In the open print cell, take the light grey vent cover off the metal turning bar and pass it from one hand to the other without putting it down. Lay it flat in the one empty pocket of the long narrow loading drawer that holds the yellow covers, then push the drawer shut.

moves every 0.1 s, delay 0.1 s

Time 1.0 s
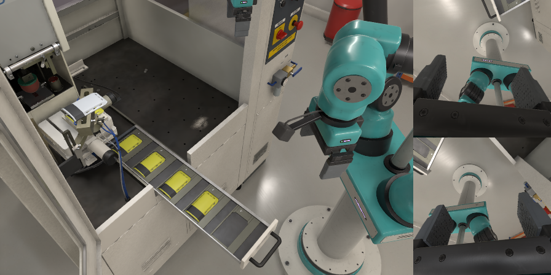C550 R520639470500600500483500599094 L553633348499600500482500598094

hold
R500501499
R499501498499500500500
R498503495498501501500
R497505493496502501496
R496506489494502502500
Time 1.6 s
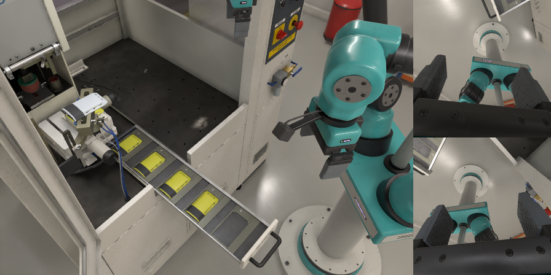C550 R520640469500600498484502599094 L553633348499600500482500598094

R494508486493502502497
R493510483492503503500
R490512481490504503500
R488514479488504504500
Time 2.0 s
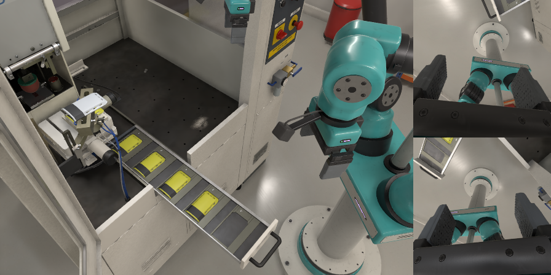C550 R517643463497599489487511599087 L553633348499600500482500598094

R486517476487505505496
R484517475486506505500
R481517475485506505500
R479518474484506505500
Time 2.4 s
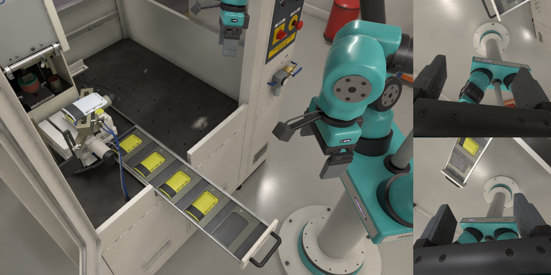C550 R511650453489595471493529596083 L553633348499600500482500598094

R479517475484505506495
R477517476484506506500
R476516478484506505500
R474516478484506505500
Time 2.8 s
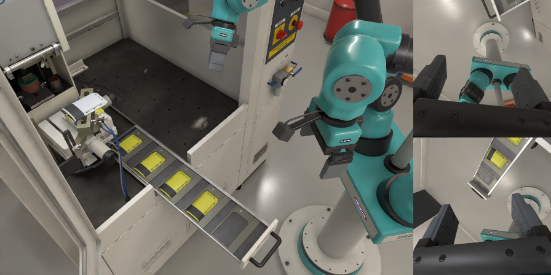C550 R502657442479584451498550587078 L553633348499600500482500598094

R473516479484506506496
R473516481484506506500
R472515483484506506500
R470515484484506506500
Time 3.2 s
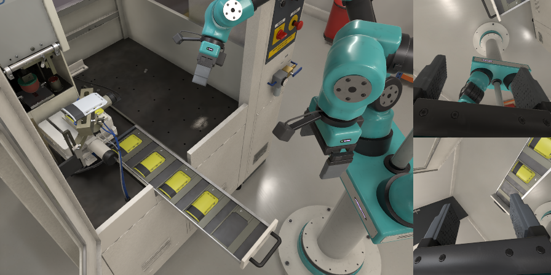C550 R491664433468569435500569573074 L553633348499600500482500598094

R468514485484506506495
R467513487484506505500
R467512490484506505500
R466512492484506506500
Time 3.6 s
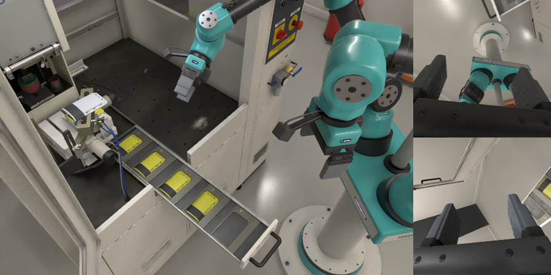C550 R478670426457550425501584555069 L553633348499600500482500598094

R466510494484505506496
R465509496483505506500
R465507498484506506500
R464507501484506506500
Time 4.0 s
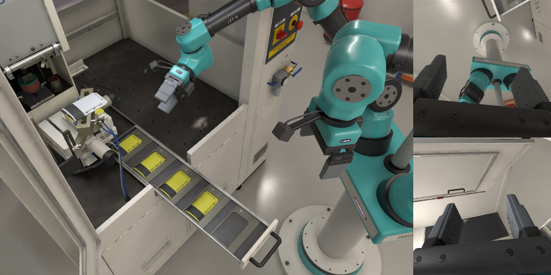C550 R463675423448528419497594534065 L553633348499600500482500598094

R466505502484505506496
R468504504486505505500
R470502506487505505497
R474501507488505504500
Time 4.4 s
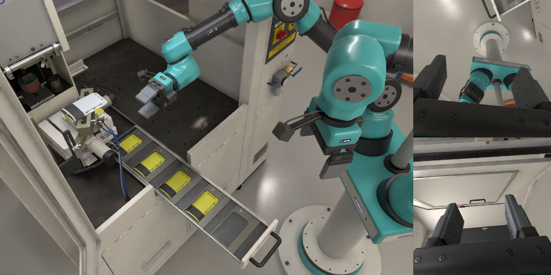C550 R448677423440506420493599513061 L553633348499600500482500598094

R477502507490504504500
R481500506493502503500
R484500506496501501496
R487500506
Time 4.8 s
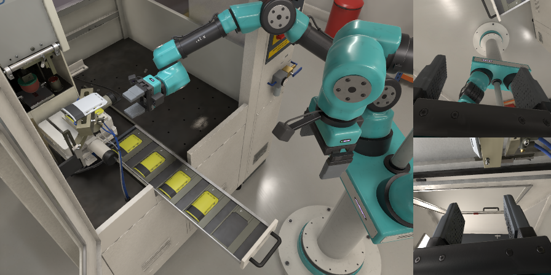C550 R438678426436491424488599499058 L553633348499600500482500598094

R489500505
R492500503
R496500501
R498500501
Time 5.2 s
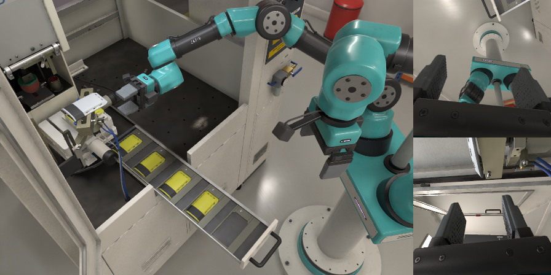C550 R433678428435490424488599498054 L553633348499600500482500598094

R499500501500500500497
R500500500
hold
hold
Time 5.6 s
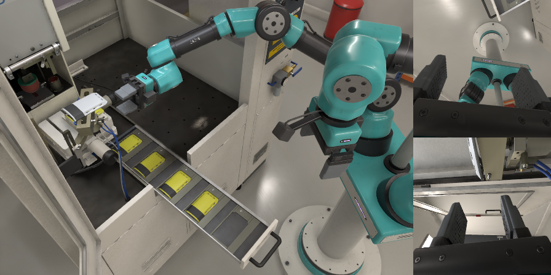C550 R433678428435490424488599497051 L553633348499600500482500598094

hold
R498500500500500500496
R496500501500500500491
R493500502
R491499502500500501496
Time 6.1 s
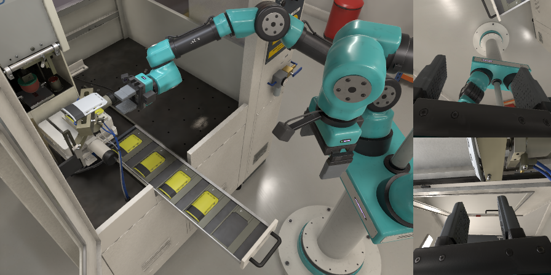C550 R432678428435490424488599497042 L553633348499600500482500598094

R488500502
R486499502500500500495
R485499502
R485499501500501500496
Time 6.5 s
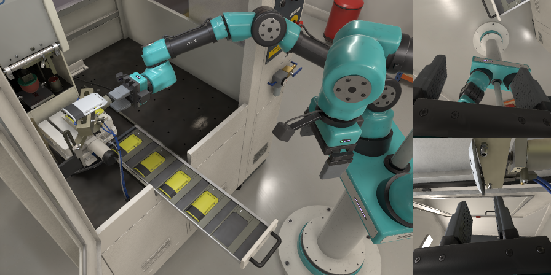C550 R427678430436490424487599498033 L553633348499600500482500598094

R486498501
R487498500
R488499500
R489500499500500500500
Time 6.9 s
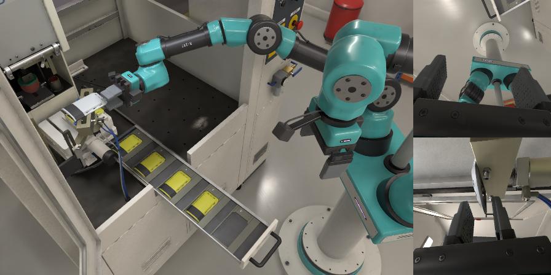C550 R421677430435490425487599498029 L553633348499600500482500598094

R492499498
R494499498
R496500499
hold
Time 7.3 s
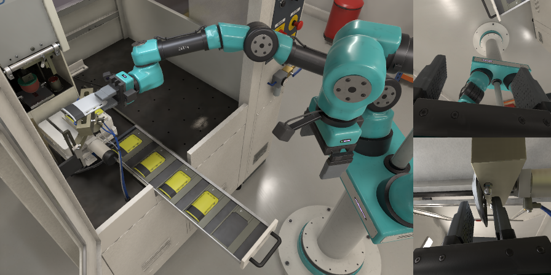C550 R417677429435490424487599498029 L553633348499600500482500598094

R499500499
hold
hold
hold
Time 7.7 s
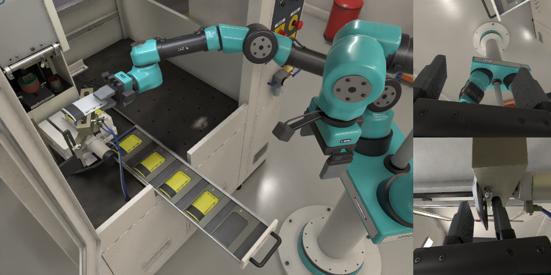C550 R417677429435490425487599498029 L553633348499600500482500598094

R500500500500500500495
hold
R500500500500500500495
R500500500500500500495
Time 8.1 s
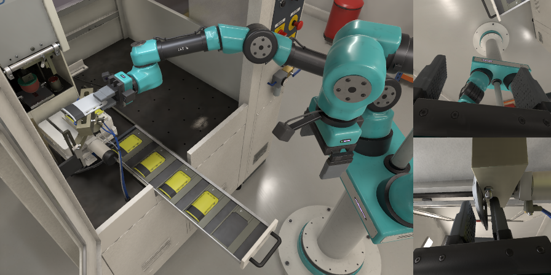C550 R417677429435490425487599498022 L553633348499600500482500598094

R500500500500500500495
R500500500500500500495
R500500500500500500495
R500500500500500500495
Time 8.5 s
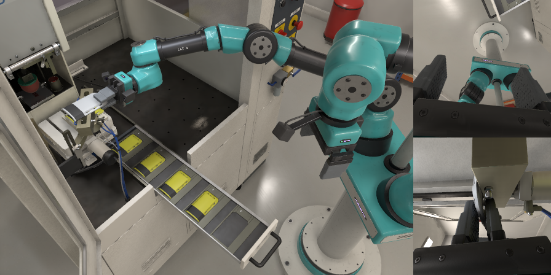C550 R417677429435490425487599498014 L553633348499600500482500598094

hold
R500501500500500500497
hold
hold
hold
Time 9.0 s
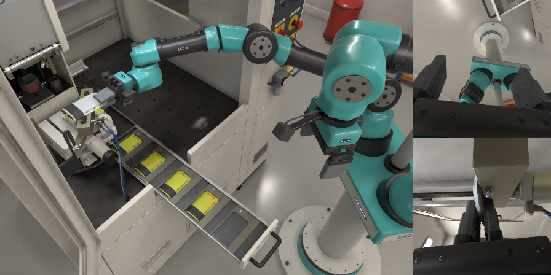C550 R417676429435489425486599498010 L553633348499600500482500598094

hold
R500500500
R500499500
R501498500
R501496500500500500497
R501494500
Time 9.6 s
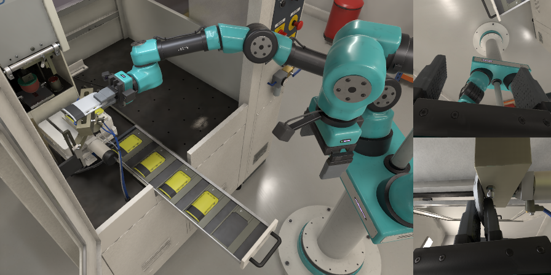C550 R417676429435489425487599498009 L553633348499600500482500598094

R500492500
R501490501
R501489501
R501488500
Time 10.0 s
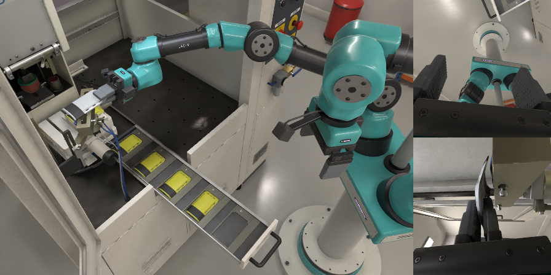C550 R417672429435489425487599498008 L553633348499600500482500598094

R501489499
R501491500
R500495500
hold
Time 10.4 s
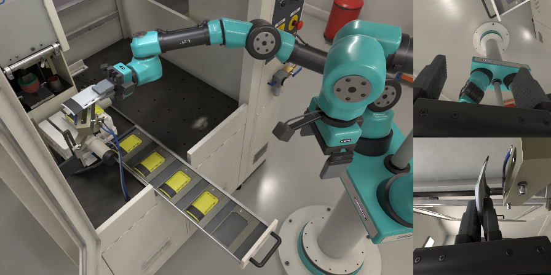C550 R418668429435489425487599498008 L553633348499600500482500598094

R500499500
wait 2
R501500499
R503499498
R506499496
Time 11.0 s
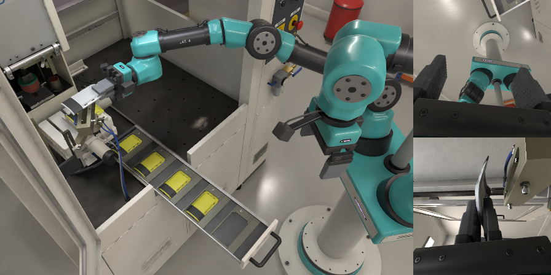C550 R418668429435489425487599498008 L553633348499600500482500598094

R508499494
R511499492
R514500491
R518500490 L498501501
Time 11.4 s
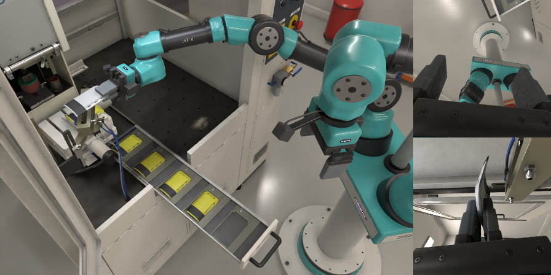C550 R421668426435489425487599498008 L553633348499600500482500598094

R521501488 L496501501500499500500
R524502487 L493502502500498500500
R527503485 L490504503500498500500
R528504486 L486505505500497500500
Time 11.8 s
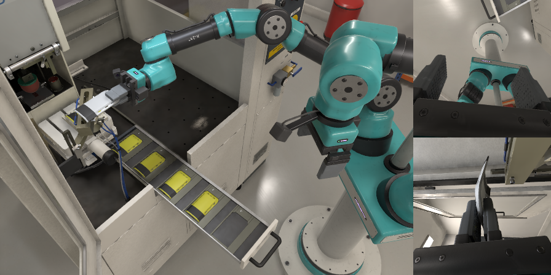C550 R430668421435489425487599498008 L551633349499600500481500598094

R529505486 L483506506500496500500
R529506487 L480508509500495500500
R529507487500500501500 L477509510500494500500
R528507489 L473511512500493500500
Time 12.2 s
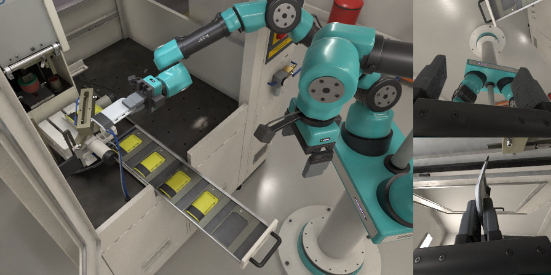C550 R443670415435489425487599498008 L544636351499600500475500597094

R529509489 L470513514500493500500
R528509490 L471514515500493500500
R528510489 L471514515500493501500
R528510490 L472515516500492501500
